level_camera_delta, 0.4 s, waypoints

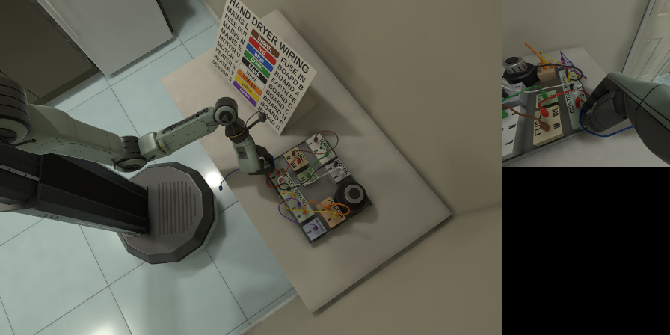R -20 1112 327, 55 84 4, -11 12 -99, 0, tips 17 42 149, 22 66 150, 8 54 75, -14 52 67. Base. Camera 2045, -8 96 28, 100 8 0

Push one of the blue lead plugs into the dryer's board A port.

R501502500499500502500t507535485i507467484m500500500r500500500 B500500500
